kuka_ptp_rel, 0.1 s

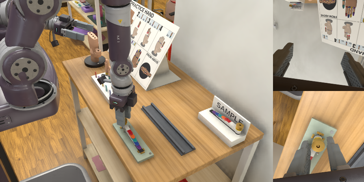R joints 2 25 37 117 14 0 38, 326 -197 53, 1 0 -100, 80 59 1, 34. L joints 50 14 53 124 -89 -79 -9, 342 184 227, 74 -64 -18, 65 76 -3, 94. Torso joints 693. Base. Camera 44 -811 668, 38 71 -59, 88 -47 0

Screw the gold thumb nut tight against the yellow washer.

R: PTP_REL {A1 0.13, A2 -0.17, A3 0.35, A4 -0.35, A5 -4.17, A6 0.25, A7 -7.82}
